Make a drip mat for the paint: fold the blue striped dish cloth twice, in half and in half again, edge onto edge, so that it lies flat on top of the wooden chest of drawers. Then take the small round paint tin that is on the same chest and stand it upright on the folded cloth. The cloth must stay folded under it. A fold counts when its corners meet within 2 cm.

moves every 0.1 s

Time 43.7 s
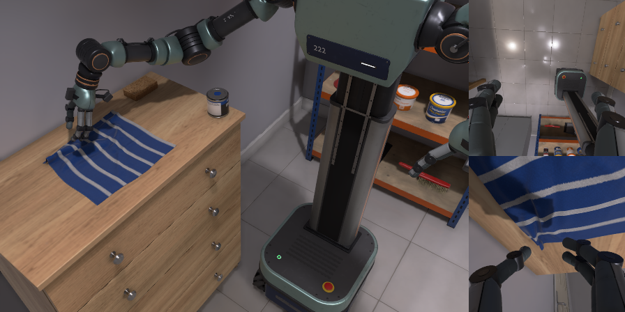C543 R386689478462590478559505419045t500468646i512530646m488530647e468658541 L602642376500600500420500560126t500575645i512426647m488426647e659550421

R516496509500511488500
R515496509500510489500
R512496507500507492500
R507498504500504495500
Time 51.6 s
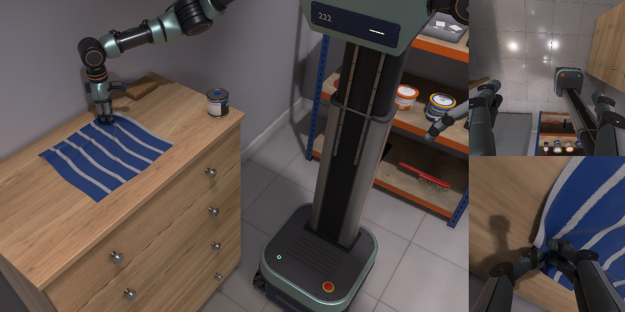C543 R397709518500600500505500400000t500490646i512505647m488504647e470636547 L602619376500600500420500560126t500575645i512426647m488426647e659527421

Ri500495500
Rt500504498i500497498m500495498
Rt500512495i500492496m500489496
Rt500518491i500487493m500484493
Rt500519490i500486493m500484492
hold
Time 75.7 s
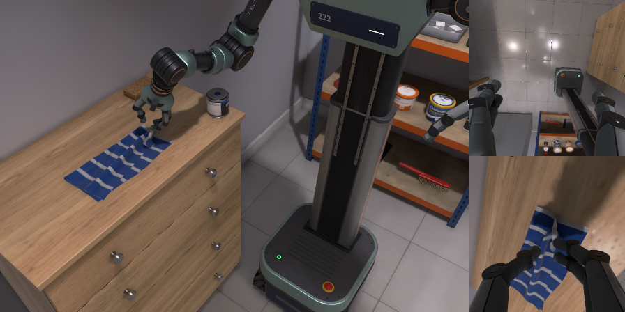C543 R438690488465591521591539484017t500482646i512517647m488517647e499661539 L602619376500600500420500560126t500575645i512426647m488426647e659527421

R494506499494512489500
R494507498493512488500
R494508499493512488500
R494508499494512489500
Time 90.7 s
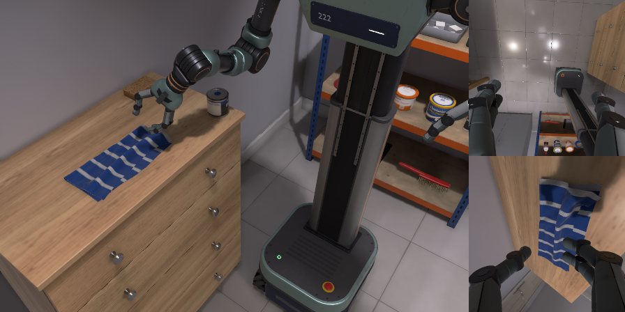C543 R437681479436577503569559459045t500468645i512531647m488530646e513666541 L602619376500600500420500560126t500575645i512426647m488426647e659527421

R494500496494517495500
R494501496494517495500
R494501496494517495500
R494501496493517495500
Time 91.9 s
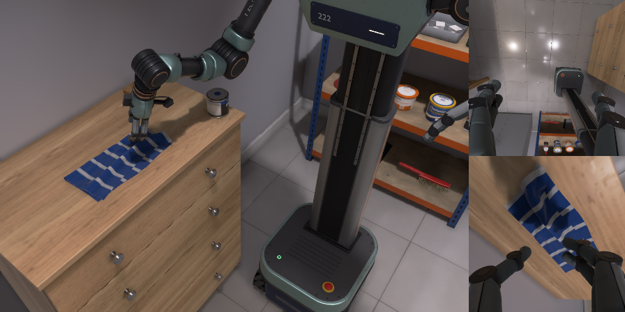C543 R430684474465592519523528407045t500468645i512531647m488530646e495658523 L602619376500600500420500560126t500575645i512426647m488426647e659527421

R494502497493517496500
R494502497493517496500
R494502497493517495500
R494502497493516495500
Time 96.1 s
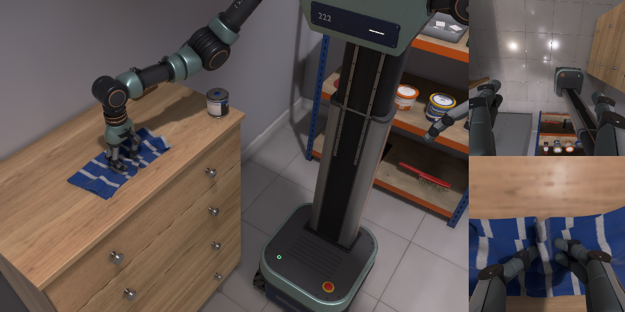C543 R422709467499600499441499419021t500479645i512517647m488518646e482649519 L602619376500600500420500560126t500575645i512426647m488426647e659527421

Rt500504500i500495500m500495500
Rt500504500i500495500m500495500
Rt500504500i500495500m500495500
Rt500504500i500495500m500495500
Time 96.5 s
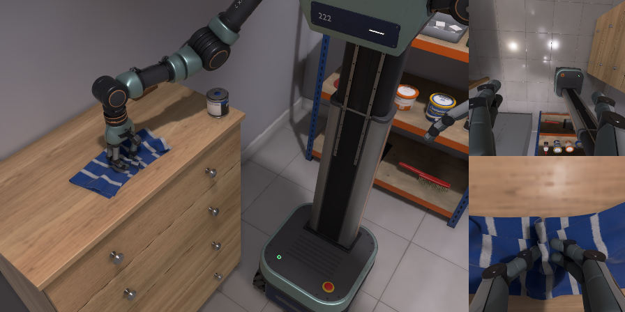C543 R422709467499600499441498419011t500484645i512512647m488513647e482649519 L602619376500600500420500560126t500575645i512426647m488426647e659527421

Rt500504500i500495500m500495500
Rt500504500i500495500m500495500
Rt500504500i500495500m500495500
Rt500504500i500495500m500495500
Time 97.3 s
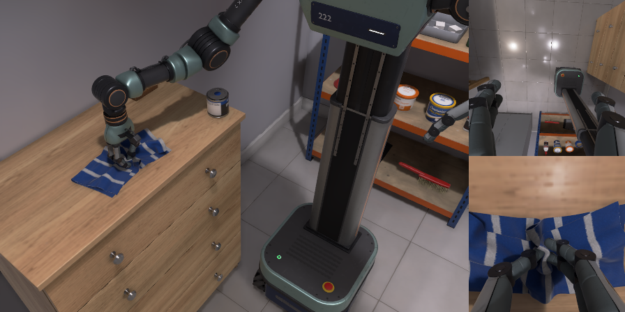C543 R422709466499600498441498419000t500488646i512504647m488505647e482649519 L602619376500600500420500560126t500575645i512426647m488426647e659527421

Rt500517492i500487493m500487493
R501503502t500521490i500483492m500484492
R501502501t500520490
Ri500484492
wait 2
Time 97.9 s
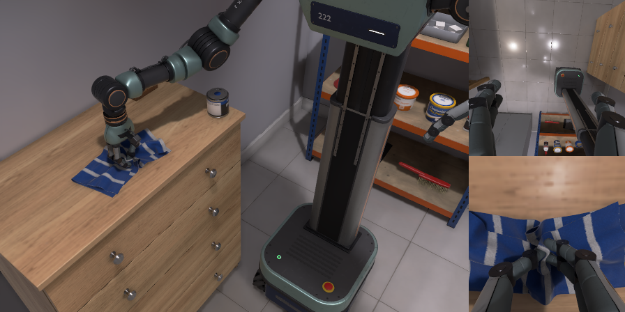C543 R422709467499600499441499419000t500490645i512504647m488504646e482649519 L602619376500600500420500560126t500575645i512426647m488426647e659527421

R501488501496500502500
R501476501491500505500
R501469499487500508500
R502468498485500509500
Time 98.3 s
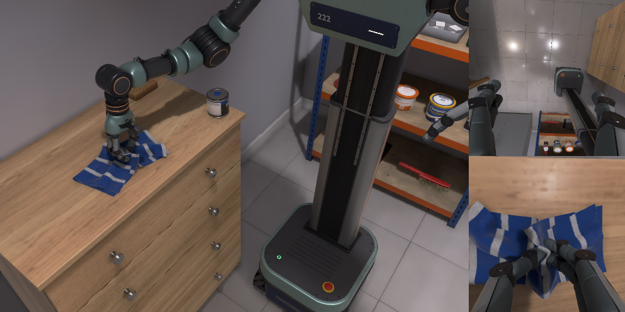C543 R421701466492599487442485420000t500490645i512504647m488504646e483651529 L602619376500600500420500560126t500575645i512426647m488426647e659527421

R502469496484500510500
R501473494484500510500
R501475492483500510500
R500477491484500509500
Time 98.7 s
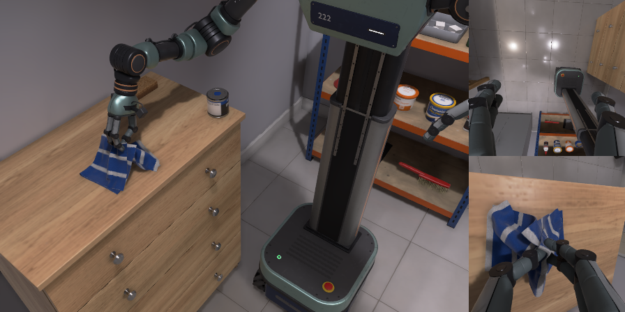C543 R422688462478591464446458427000t500490645i512504647m488504646e483650545 L602619377500600500420500560126t500575645i512426647m488426647e659527421

R500479491484500509500
R501479491484500510500
R502480491484500510500
R501480489483500510500
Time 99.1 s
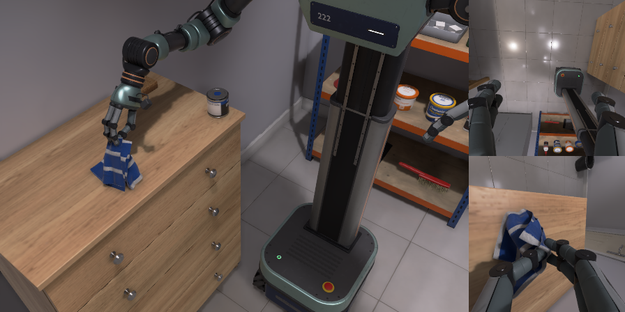C543 R421679457466576444454435440000t500491645i512504647m488504646e484648556 L602619376500600500420500560126t500575645i512426647m488426647e659527421

R500481488484499510500
R500482487484500510500
R500482487484500510500
R500482485484500510500
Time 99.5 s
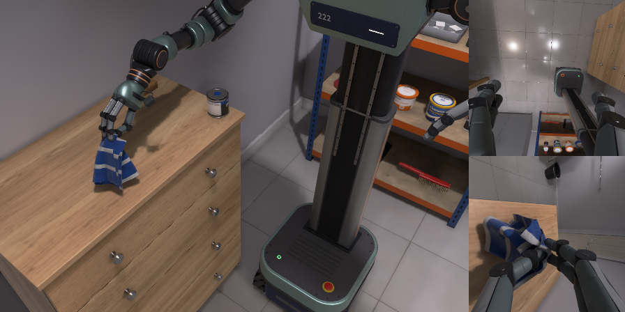C543 R421671451457554428465416458000t500491645i512504647m488504646e486648561 L602619376500600500420500560126t500575645i512426647m488426647e659527421

R500482483484500510500
R500482481484500510500
R500482478484500510500
R500483475484500509500
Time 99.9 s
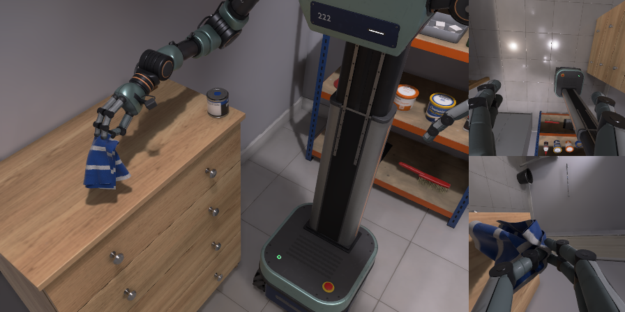C543 R420663442451529418478405480000t500491645i512504647m488504646e492654557 L602619377500600500420500560126t500575645i512426647m488426647e659527421

R499486475487500508500
R499491478491500506500
R500495488495500503500
hold
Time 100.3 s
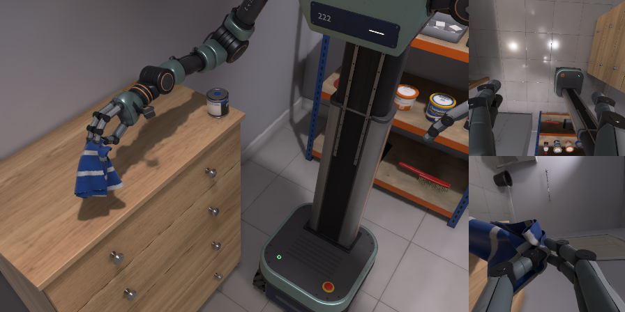C543 R420658432449512415486401494000t500491645i512504647m488504646e496659547 L602619376500600500420500560126t500575645i512426647m488426647e659527421

hold
hold
hold
hold
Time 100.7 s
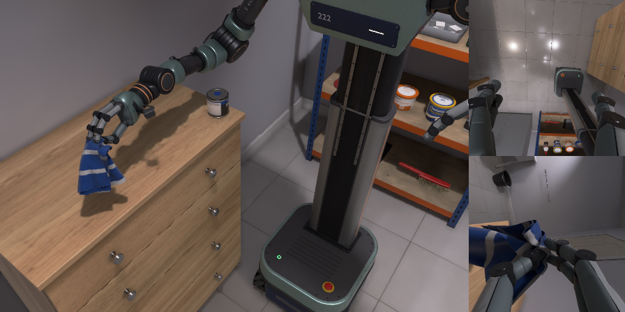C543 R420658433449512415486401494000t500491645i512504647m488504646e497659547 L602619377500600500420500560126t500575645i512426647m488426647e659527421

hold
R501499500
hold
hold
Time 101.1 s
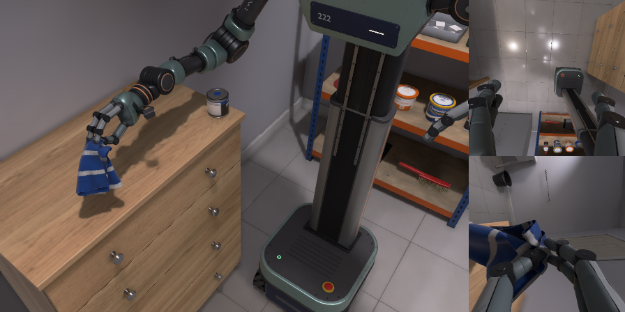C543 R420658433449512415486401494000t500491645i512504647m488504646e497659547 L602619376500600500420500560126t500575645i512426647m488426647e659527421

hold
hold
hold
hold
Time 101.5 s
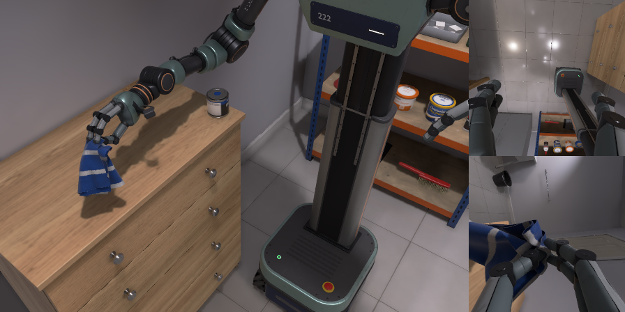C543 R420658433449512415486401494000t500491645i512504647m488504646e497659547 L602619376500600500420500560126t500575645i512426647m488426647e659527421

hold
hold
hold
hold
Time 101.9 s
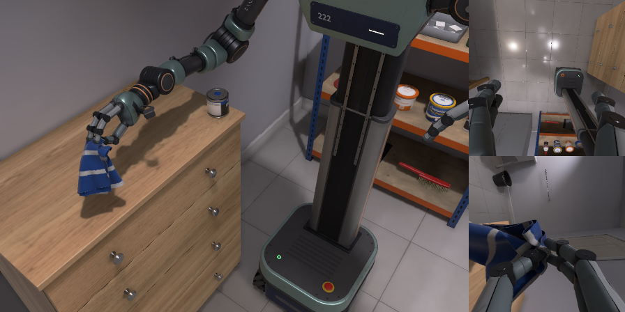C543 R420658433449512415486401494000t500491645i512504647m488504646e497659547 L602619376500600500420500560126t500575645i512426647m488426647e659527421

hold
hold
hold
hold
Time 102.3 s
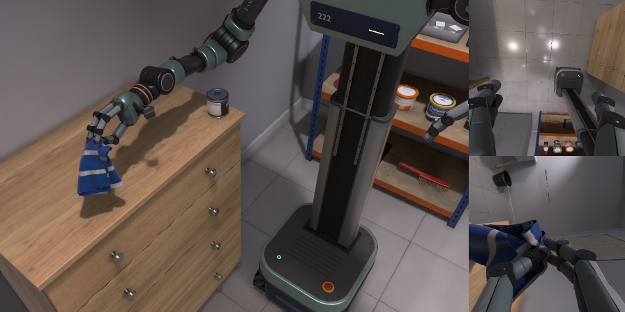C543 R420658433449512415486401494000t500491645i512504647m488504646e497659547 L602619376500600500420500560126t500575645i512426647m488426647e659527421

R501508501504501499500
R502518502508502498500
R505520509511502496500
R508518519514503495500
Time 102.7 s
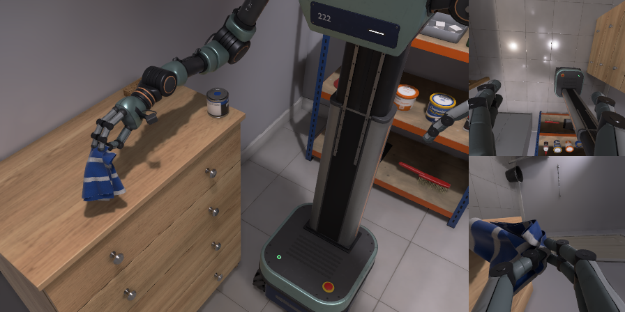C543 R421666435448525418482403482000t500491645i512504647m488504646e498660547 L602619376500600500420500560126t500575645i512426647m488426647e659527421

R510515524516504494500
R510512525517503494500
R510509523517503494500
R510508522516503494500
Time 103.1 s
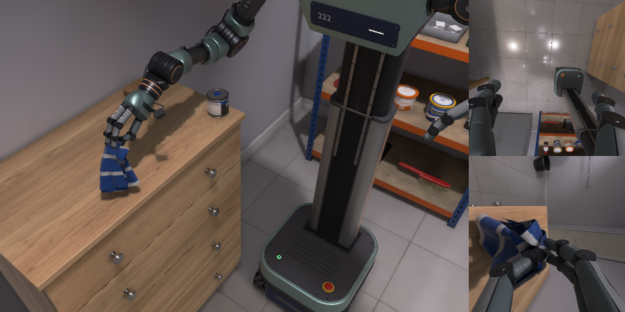C543 R425672446447549431472413460000t500491645i512504647m488504646e497657553 L602619377500600500420500560126t500575645i512426647m488426647e659527421

R509508521516503494500
R509508521517503494500
R509507521517504495500
R509507521516504495500
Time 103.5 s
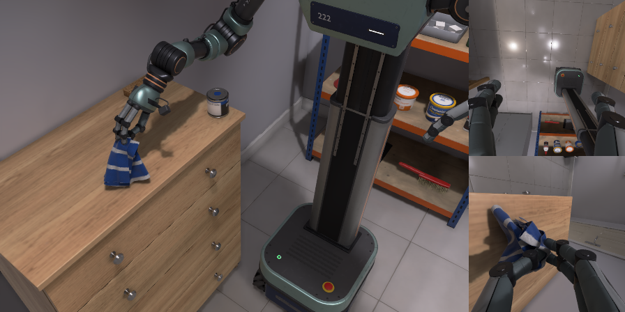C543 R429676455448568448463428441000t500491645i512504647m488504646e495656554 L602619376500600500420500560126t500575645i512426647m488426647e659527421

R510507522516503494500
R510508523517503494500
R510508524517504495500
R510509525517504495500
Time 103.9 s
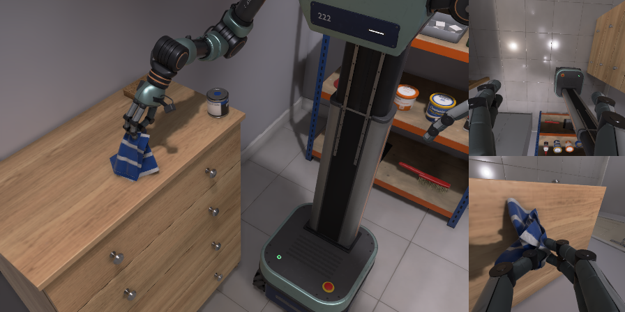C543 R433681466452583470455448428000t500491645i512504647m488504646e495657551 L602619376500600500420500560126t500575645i512426647m488426647e659527421

R511511527515503495500
R512512528513503496500
R512513529509502497500
R512513529505501498500
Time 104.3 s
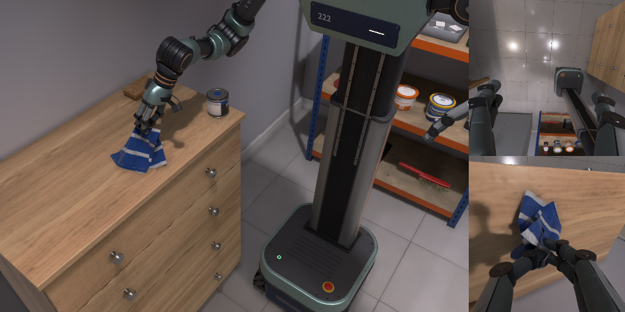C543 R438687478456589486450463422000t500491645i512504647m488504646e497657554 L602619376500600500420500560126t500575645i512426647m488426647e659527421

R511514530
R511515528
R512517528
R511517527
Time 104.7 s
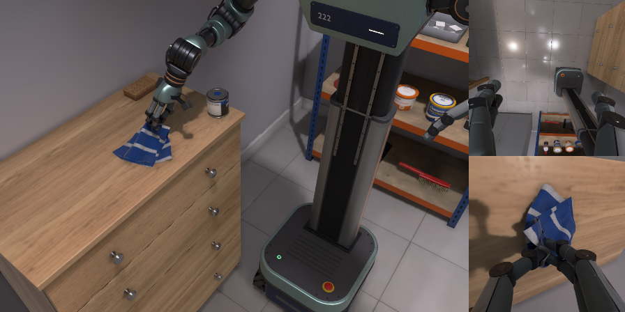C543 R443694491456589487450464421000t500491645i512504647m488504646e496650570 L602619377500600500420500560126t500575645i512426647m488426647e659527421

R509515523
R508512518
R505507510
hold
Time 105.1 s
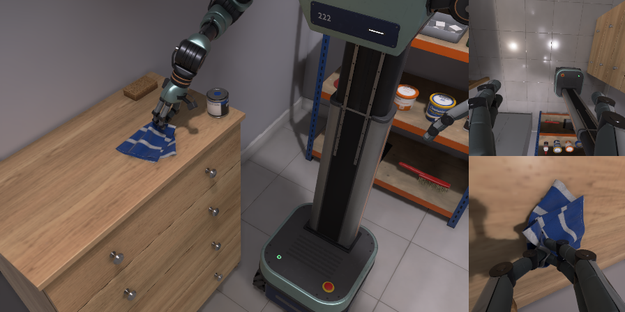C543 R445698497456589487450464422000t500491645i512504647m488504646e496644580 L602619377500600500420500560126t500575645i512426647m488426647e659527421

hold
hold
R500497500
R495488497501500501500
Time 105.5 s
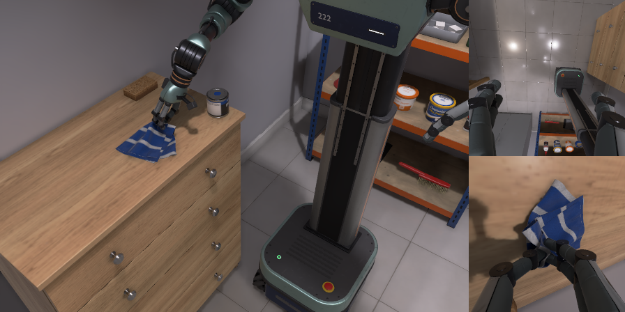C543 R444698496456589487450464421000t500491645i512504647m488504646e496644580 L602619376500600500420500560126t500575645i512426647m488426647e659527421

R490476494502501502500
R484468489503501504500
R479465485504501505500
R476467482505501506500
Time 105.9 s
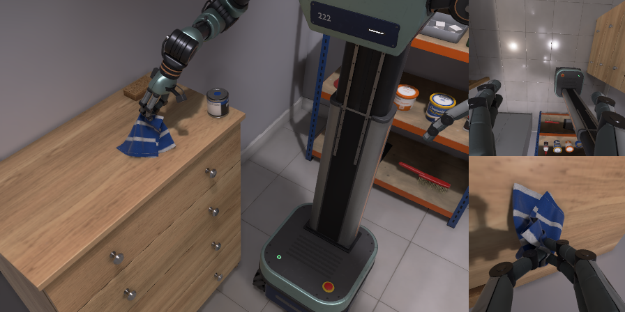C543 R436684491451587492451465420000t500491645i512504647m488504646e491646571 L602619377500600500420500560126t500575645i512426647m488426647e659527421

R475469481505502507500
R473471480506502507500
R471474479506502507500
R469477478506502508500
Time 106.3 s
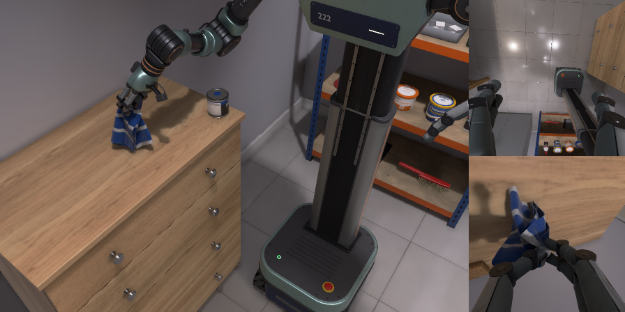C543 R424672481442582501452467419000t500491645i512504647m488504646e491655550 L602619376500600500420500560126t500575645i512426647m488426647e659527421

R467480477506501508500
R467484476505501508500
R466485476505502507500
R466488476504502507500
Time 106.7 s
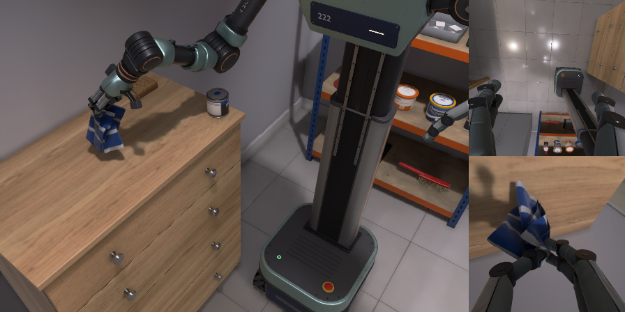C543 R409665470435575509453469417000t500491645i512504647m488504646e489655527 L602619376500600500420500560126t500575645i512426647m488426647e659527421

R466490477504501506500
R472493481503500505500
R479495486
R489497494500500502500
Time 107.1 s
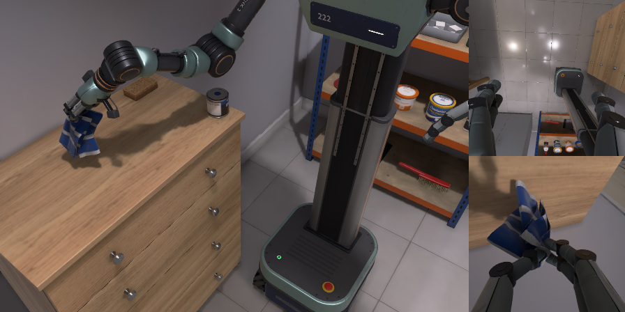C543 R397663462431571512454469417000t500491645i512504647m488504646e486650513 L602619376500600500420500560126t500575645i512426647m488426647e659527421

R497498499
hold
hold
hold
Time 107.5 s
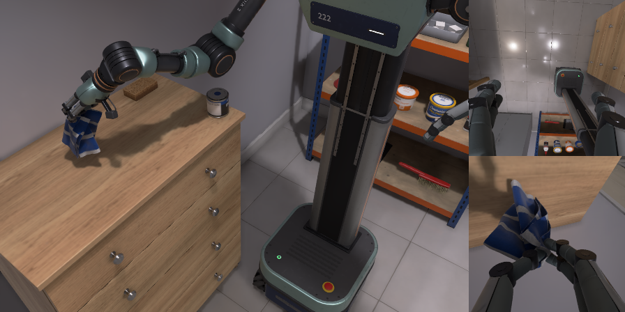C543 R397663462430571512454469417000t500491645i512504647m488504646e486650512 L602619377500600500420500560126t500575645i512426647m488426647e660527421

hold
R500500502
hold
R500499502
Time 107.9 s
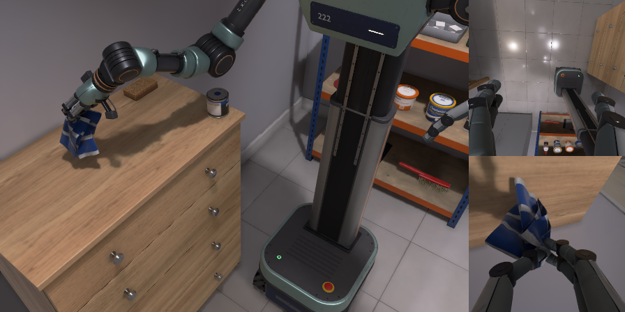C543 R397663462430571512454469417000t500491645i512504647m488504646e486650512 L602619376500600500420500560126t500575645i512426647m488426647e659527421

hold
hold
hold
hold
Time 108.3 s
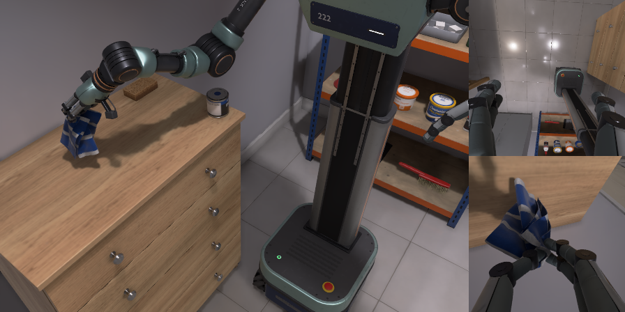C543 R397663462430571512454469417000t500491645i512504647m488504646e486650512 L602619376500600500420500560126t500575645i512426647m488426647e659527421

hold
hold
hold
hold
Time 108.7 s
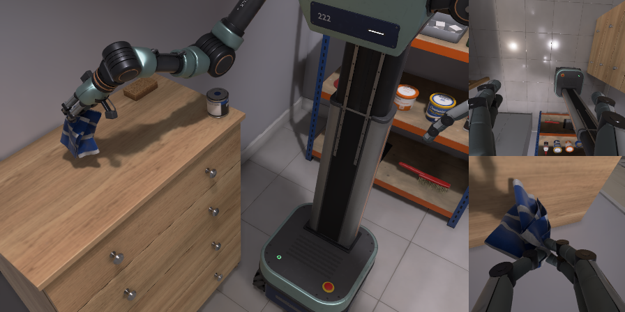C543 R397663462430571512454469417000t500491645i512504647m488504646e486650512 L602619376500600500420500560126t500575645i512426647m488426647e659527421

hold
hold
R501509508499499501500
R502519514498499502500
